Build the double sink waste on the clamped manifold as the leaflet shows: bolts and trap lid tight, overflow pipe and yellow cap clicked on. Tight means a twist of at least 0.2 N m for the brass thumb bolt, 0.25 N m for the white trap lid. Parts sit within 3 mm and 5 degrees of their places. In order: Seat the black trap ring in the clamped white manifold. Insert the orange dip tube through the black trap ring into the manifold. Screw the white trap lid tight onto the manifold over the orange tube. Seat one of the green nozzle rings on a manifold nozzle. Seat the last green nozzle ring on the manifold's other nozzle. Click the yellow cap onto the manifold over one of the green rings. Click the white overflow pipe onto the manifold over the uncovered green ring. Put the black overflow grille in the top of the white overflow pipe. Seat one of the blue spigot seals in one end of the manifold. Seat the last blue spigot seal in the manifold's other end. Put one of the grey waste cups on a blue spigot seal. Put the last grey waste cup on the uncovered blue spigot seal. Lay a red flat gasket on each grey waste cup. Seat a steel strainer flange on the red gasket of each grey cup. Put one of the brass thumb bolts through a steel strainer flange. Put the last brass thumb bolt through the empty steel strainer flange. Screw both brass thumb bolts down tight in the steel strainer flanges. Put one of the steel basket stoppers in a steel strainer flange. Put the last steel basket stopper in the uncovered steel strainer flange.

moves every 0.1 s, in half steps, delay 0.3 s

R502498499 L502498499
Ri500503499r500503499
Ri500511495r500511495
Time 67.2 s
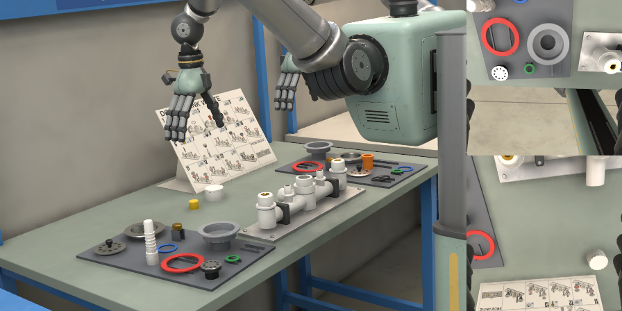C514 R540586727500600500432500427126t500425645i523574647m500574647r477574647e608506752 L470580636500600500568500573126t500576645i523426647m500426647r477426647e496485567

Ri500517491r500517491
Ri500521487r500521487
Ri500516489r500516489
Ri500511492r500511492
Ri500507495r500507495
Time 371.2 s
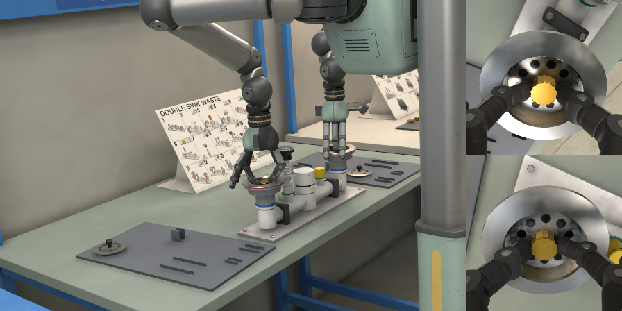C514 R565623723500600500455500411018t500481644i523589640m500517646r477579645e612521770 L508623657500600500593500463019t500519645i523418644m500482646r477421645e459508622

R501498498502616501500
R501498498502616501500
R501498498500608500500e501506498
R501498498500592500500
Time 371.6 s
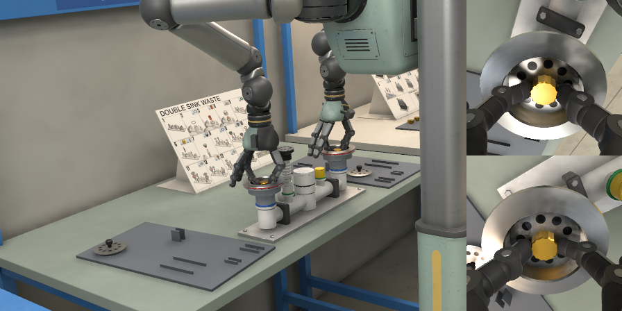C514 R565623723500600500403500477018t500481644i523589640m500517646r477579645e613523770 L508623657499600500592501460019t500519645i523418644m500482646r477421645e459508622

R501498498500556500500
hold
hold
hold
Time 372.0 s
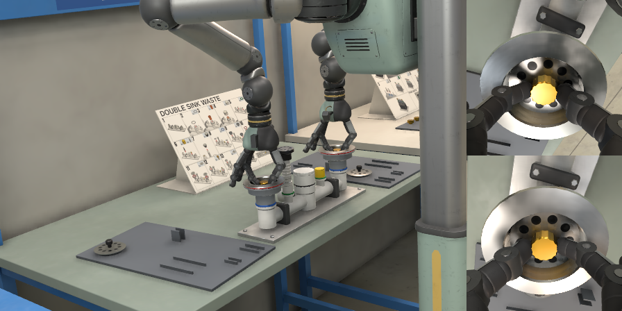C514 R565623723500600500413500549018t500481645i523589640m500517646r477579645e614525770 L508623657499600500592501460019t500519645i523418644m500482646r477421645e459508622

R502496499t500508498m500488496 L501496498t500492497m500513495
R502494499500494500500t500499500m500499500 L501492498500494500500t500499500m500501500
R502492499501456498500m500501500 L501492498500456500500t500501500m500499500
R501492498501414498500 L503492497501414498500
R501496496500392500500t500500499m500500499e491486502 L501494496501392498500t500501499m500499499
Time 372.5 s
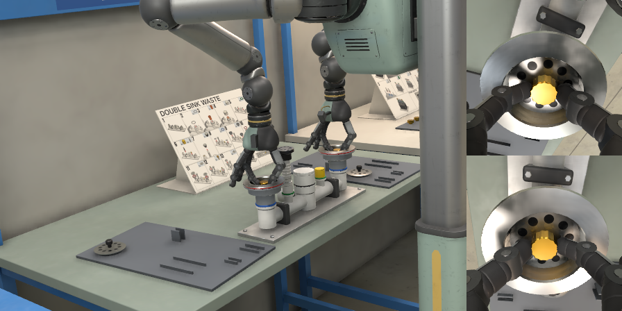C514 R565623723499600500414499551019t500480645i523589640m500518646r477579645e615524770 L508623657500600500592500461020t500520645i523418644m500482647r477421645e459508622

R501498496500386500500t500499499m500501499 L501498498500386500500
R501498498500384500500t500496500m500503500 L501498498500384500500t500504500m500496500
R501498498500384500500m500503500 L502498501500384500500t500504500m500497500
R501498498500384500500i500503498r500506497e491488502 L504498501500384500500t500503500e500510494
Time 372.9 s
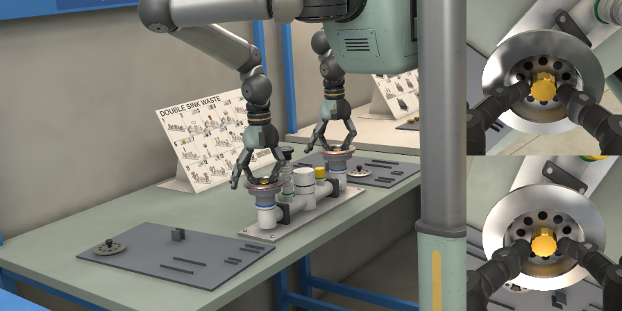C514 R565622724500600500401500489023t500479645i523589640m500520646r477579645e613522770 L508622657500600500597500525023t500521645i523418644m500480646r477421645e458511619

R501498498501384498500i500507495r500514492 L502498499499386502500i500491494m500499500r500489494
R501498498500384500500r500517489 L501498498499384502500i500488492r500484491
R501498498500382500500i500505496m500501500r500516489e495488503 L501500498500382500500i500487492r500484490
R502498499502384501500i500505496r500511492 L501500498500384500500i500488491r500487491
